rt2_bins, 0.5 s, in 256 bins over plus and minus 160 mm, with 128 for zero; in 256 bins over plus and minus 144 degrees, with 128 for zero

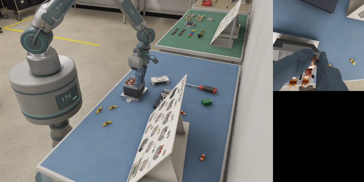R 465 226 104, 3 -37 -93, 12 -92 37, 12. Base. Camera 993 -595 732, -45 69 -57, 84 54 -2

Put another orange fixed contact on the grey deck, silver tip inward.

0 128 127 125 127 127 128 232 128 128 128
